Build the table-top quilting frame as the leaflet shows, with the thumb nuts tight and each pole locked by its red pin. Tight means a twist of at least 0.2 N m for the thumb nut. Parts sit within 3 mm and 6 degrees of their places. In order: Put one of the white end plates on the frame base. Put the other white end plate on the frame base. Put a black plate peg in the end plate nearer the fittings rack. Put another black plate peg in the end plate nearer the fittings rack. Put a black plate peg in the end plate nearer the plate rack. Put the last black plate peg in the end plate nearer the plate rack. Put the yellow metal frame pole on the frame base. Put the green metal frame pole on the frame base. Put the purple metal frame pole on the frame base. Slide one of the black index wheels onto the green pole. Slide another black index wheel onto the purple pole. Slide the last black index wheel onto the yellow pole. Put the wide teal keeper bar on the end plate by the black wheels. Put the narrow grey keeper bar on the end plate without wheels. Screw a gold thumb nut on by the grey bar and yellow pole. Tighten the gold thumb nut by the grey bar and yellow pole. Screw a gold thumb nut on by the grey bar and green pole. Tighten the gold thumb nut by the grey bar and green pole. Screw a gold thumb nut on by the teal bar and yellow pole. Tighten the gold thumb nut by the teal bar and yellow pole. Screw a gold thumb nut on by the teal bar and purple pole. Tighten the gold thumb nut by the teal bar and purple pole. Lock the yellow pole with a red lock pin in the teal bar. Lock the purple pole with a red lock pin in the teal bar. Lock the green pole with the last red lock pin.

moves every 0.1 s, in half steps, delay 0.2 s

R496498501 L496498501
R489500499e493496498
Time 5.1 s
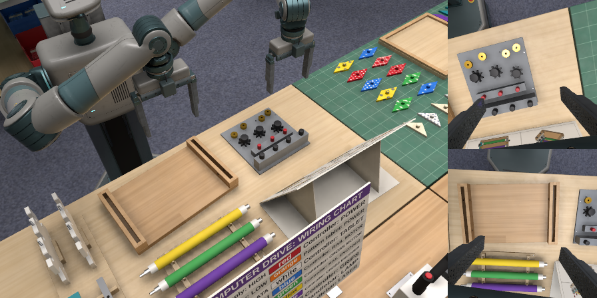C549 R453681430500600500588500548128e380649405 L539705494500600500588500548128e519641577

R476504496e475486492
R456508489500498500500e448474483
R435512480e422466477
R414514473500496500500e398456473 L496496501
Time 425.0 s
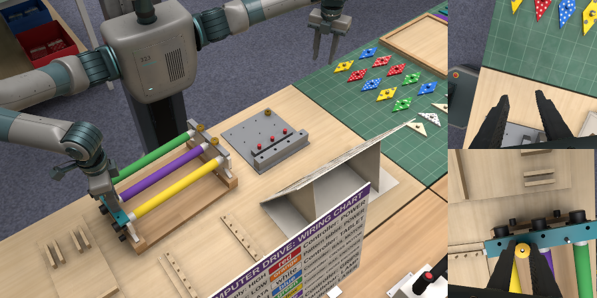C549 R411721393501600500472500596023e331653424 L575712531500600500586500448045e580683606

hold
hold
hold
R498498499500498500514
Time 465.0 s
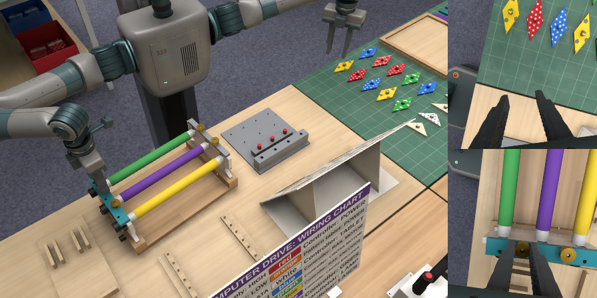C549 R399720408500600500552500414023e322674437 L588712538500600500585500448045e593683613

R502500499499636498500e502490501
R501498498499636498500
R501498498499636498500
R501498498499638498500
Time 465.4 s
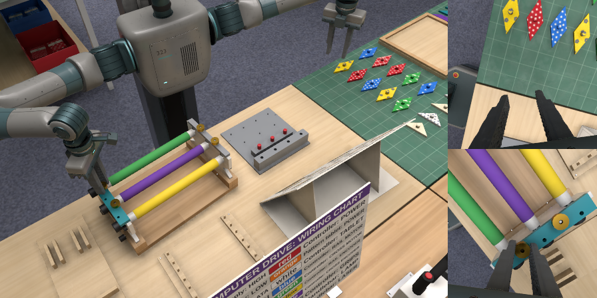C549 R399720408500600500476500403023e322673437 L588712538500600500585500448045e593683613

R501498498500638500500e501490502
R501500498500638500500
R501500498500636500500
R502500499500636500500e501490504
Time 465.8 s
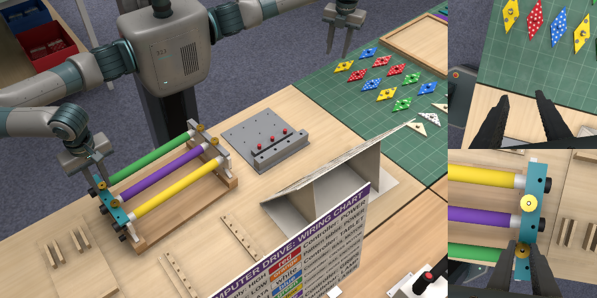C549 R399720408500600500414500448023e322672438 L588712538500600500586500448045e593683613

R499500498498636501500
R499500498498636501500
R499500498498638501500e499488502
R499498498498638501500
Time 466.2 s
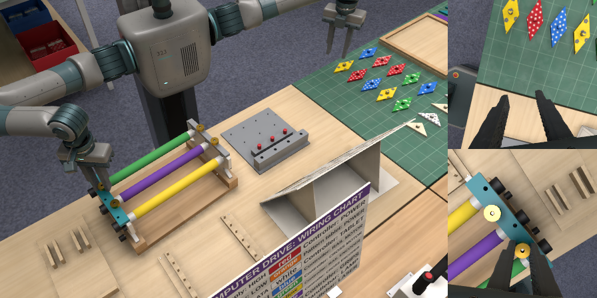C549 R399720408500600501403500524023e322671438 L588712538500600500586500448045e593683613

R499498498498634501500
R498498501500614500500
R498498501500590500500
R498498501500556500500
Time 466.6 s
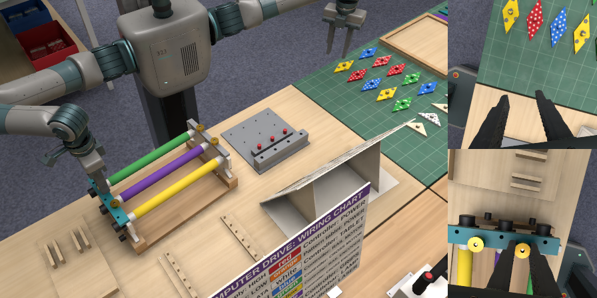C549 R399720408500600500448500585023e322669439 L588712538500600500586500448045e593683613

hold
hold
hold
hold
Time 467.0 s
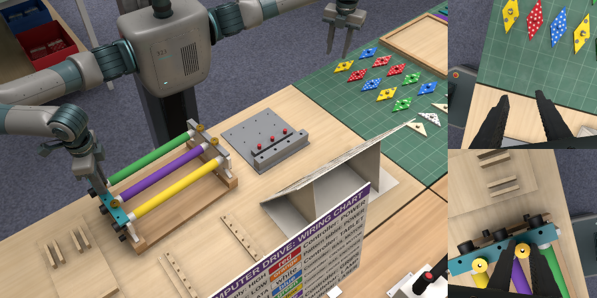C549 R399720408500600500486500599023e321669439 L588712538500600500586500448045e593683613

R498498501498500501514
R498498501498500501511
hold
hold
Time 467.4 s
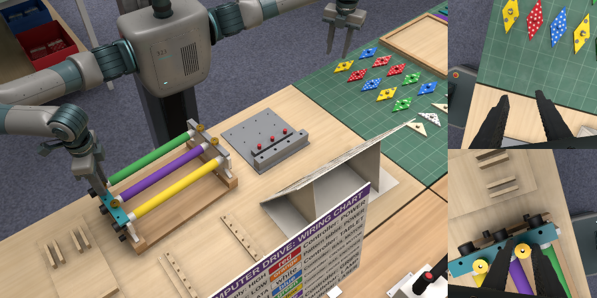C549 R399720408500600500487500599037e321669439 L588712538500600500586500448045e593683613

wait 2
R499500502500478500500e502494499
R499500502500454500500
R499500502500418500500
R498498501500392500500
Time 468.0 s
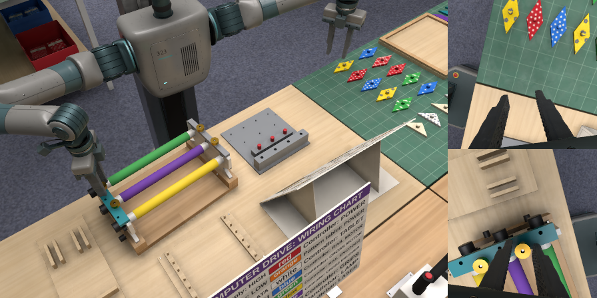C549 R399720408500600500484500599034e321669439 L588712538500600500586500448045e593683613

R498498501500374500500
R500498500500366500500e505504497
R501500502500364500500
R501498502500364500500
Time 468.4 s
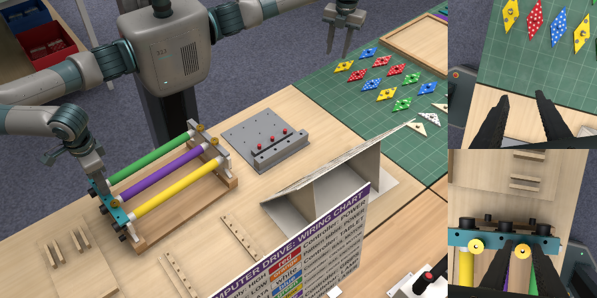C549 R399720408500600500435500576034e321670439 L588712538500600500586500448045e593683613

R499498502500364500500
R499498502500364500500e501506496
R498498501500364500500
R498498501500364500500
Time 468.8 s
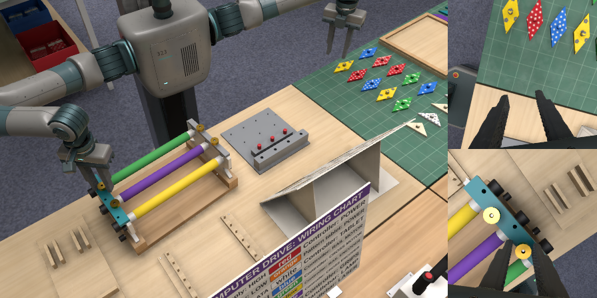C549 R399720408500600500400500509034e322671438 L588712538500600500586500448045e593683613

R498498501499362498500e501506498
R499500502499362498500
R499498502499364498500
R499498502500364500500
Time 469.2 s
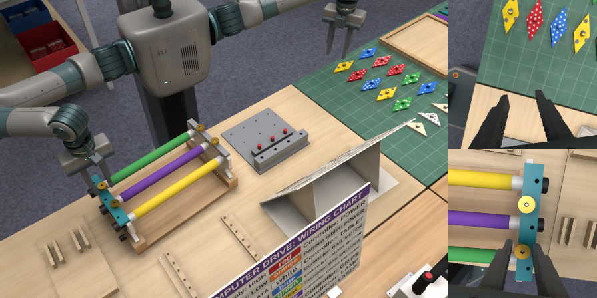C549 R399720408500600500423500436034e322672438 L588712538500600500586500448045e593683613

R499498502498364501500e503504497
R498498501500364500500
R499498502500364500500
R499500502500364500500
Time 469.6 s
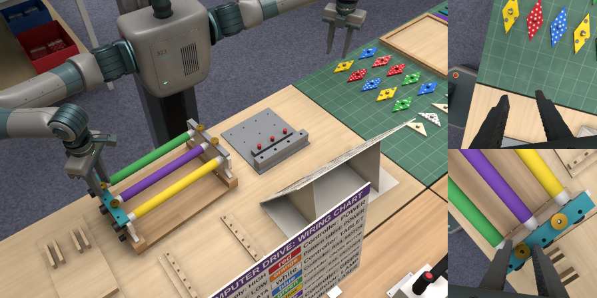C549 R399720408500600500492500400034e322674437 L588712538500600500586500448045e593683613

R499500502500364500500e503506495
R498500501500364500500
R498498501500364500500
R498500501500362500500e503504497
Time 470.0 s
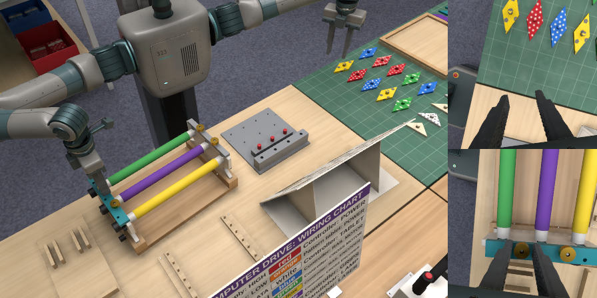C549 R399720408500600500564500423034e322675437 L588712538500600500586500448045e593683613

R498500501500362500500
R501498502500364500500
R501498502500364500500
R499498502500368500500e503504497
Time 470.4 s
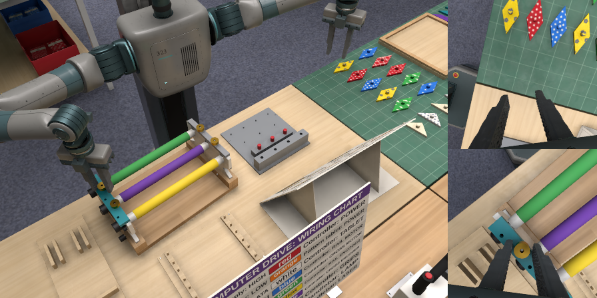C549 R399721408500600500600500492034e322676437 L588712538500600500586500448045e593683613

R498498501500384500500
R498498501498410501500
R499498502498444501500
hold
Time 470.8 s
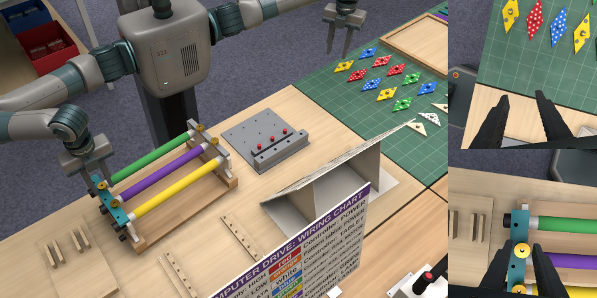C549 R399720408500600500578500562034e323677436 L588712538500600500586500448045e593683613

R499498502500490500500
hold
hold
hold
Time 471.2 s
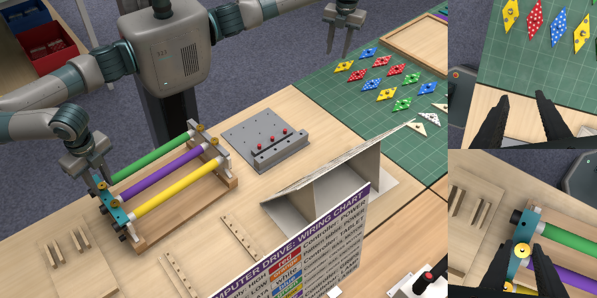C549 R399720408500600500561500579034e323677436 L588712538500600500586500448045e593683613

R498500501500500500466
hold
hold
hold
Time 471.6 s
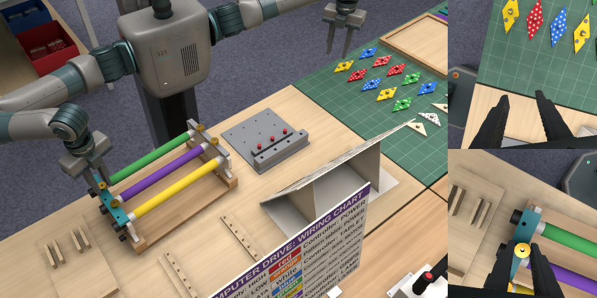C549 R399720408500600500561500580023e323677436 L588712538500600500586500448045e593683613

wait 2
R499498502500522500500
R499500502500548500500
R499500502500584500500
R499500502500610500500e499492502
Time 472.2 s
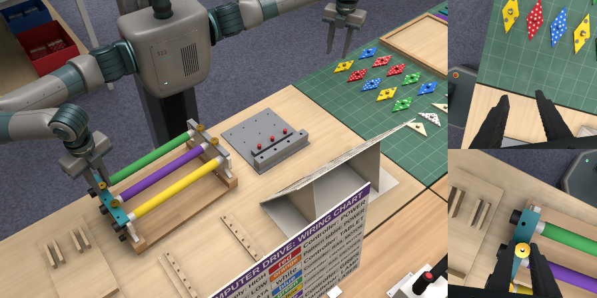C549 R399720408500600500565500576023e323677436 L588712538500600500586500448045e593683613

R499500502500626500500
R499500502499632498500
R499500502499636498500
R499498502499636498500e497492503
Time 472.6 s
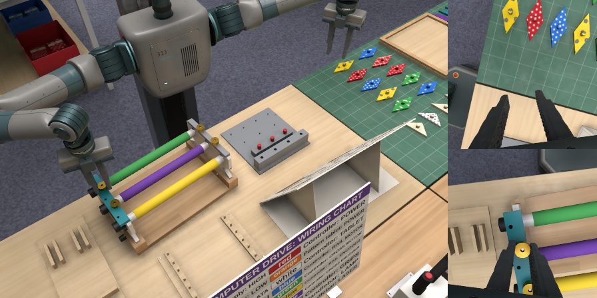C549 R399720408499600500597501524023e323676436 L588712538500600500586500448045e593683613

R499498502499636498500
R499498502499636498500
R499498502499638498500e499492502
R501500502499638498500
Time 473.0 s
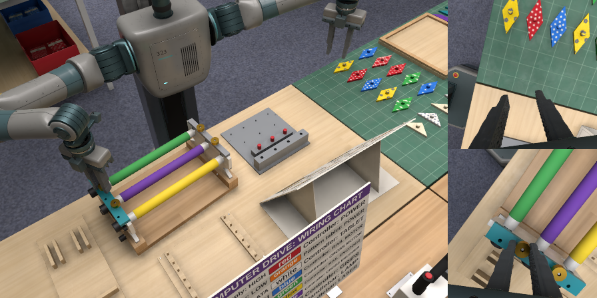C549 R399720408499600500586500449023e323675437 L588712538500600500586500448045e593683613

R501500502499636498500
R500500500499636498500e501492502
R500500500499636498500
R502500499499638498500
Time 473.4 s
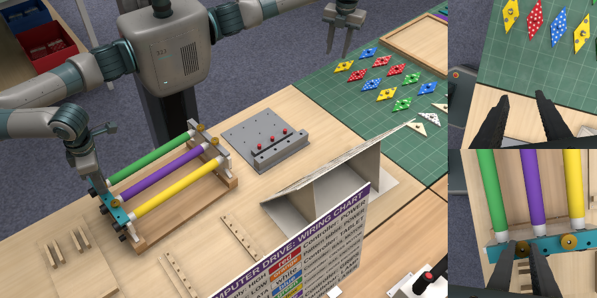C549 R399720408499600500525500403023e322674437 L588712538500600500585500448045e593683613

R502500499499638498500e501490502
R502500499499636498500
R502500499500636500500
R502500499500636500500
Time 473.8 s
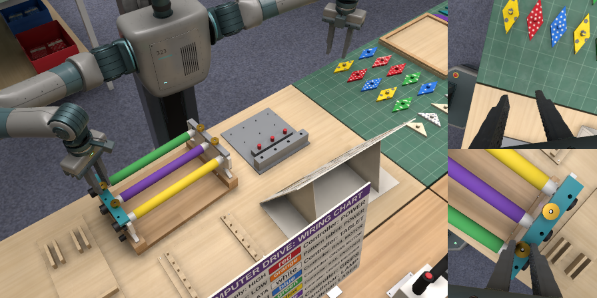C549 R399720408500600500449500414023e322673438 L588712538500600500585500448045e593683613

R501500498500638500500e502490501
R501500498499638498500
R501500498499636498500
R501500498498636501500e501488502
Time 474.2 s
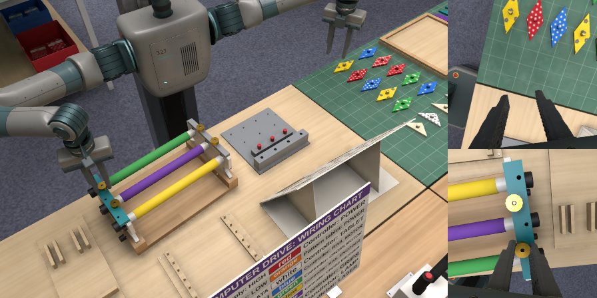C549 R399720409500600500403500475023e322672438 L588712538500600500586500448045e593683613

R501500498498636501500
R499500498498638501500
R499500498500638500500
R499500498500634500500e503488503
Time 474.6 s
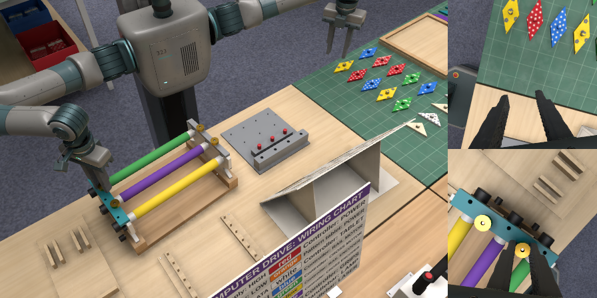C549 R399721409500600500414500551023e322670438 L588712538500600500586500448045e593683613

R499500498500614500500
R499500498500590500500
R498500501500556500500
hold
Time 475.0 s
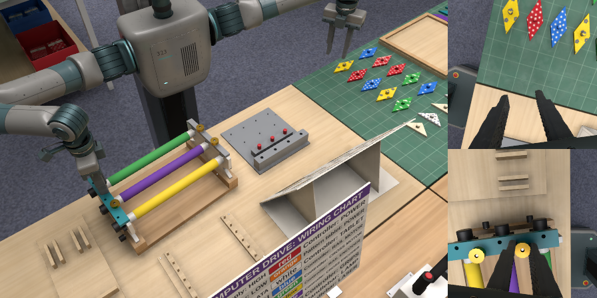C549 R399721408501600500469500595023e322669439 L588712538500600500586500448045e593683613

R498500501
hold
hold
R498500501500500500514
